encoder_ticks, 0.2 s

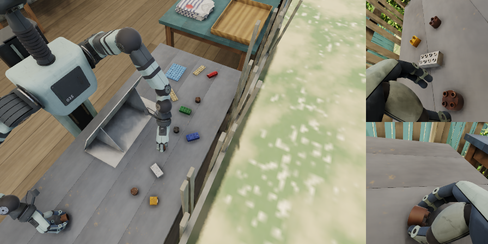R joints 139 134 46 117 51 11 -67, 376 -416 20, 30 53 -79, 87 -50 0, 26, tips 12 20 104, 20 58 106, 6 58 105, -8 34 51. L joints 127 -3 -1 98 -33 -5 -47, 524 71 63, 0 0 -100, -50 86 0, 50, tips 12 -8 104, 20 -71 105, 5 -71 105, -8 -34 55. Torso joints 630. Base. Camera 830 -220 945, -28 43 -86, 83 55 1
3628,3576,2577,3384,2632,2175,1284,26,12,20,104,20,58,106,6,58,105,-8,34,51,3489,2011,2036,3161,1668,1991,1512,50,12,-8,104,20,-71,105,5,-71,105,-8,-34,55,630,0,0,2048

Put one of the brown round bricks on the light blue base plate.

3624,3576,2583,3389,2635,2174,1289,11,15,36,100,19,49,103,5,51,103,-8,34,49,3489,2011,2036,3161,1668,1991,1512,50,12,-8,104,20,-71,105,5,-71,105,-8,-34,55,630,0,0,2048
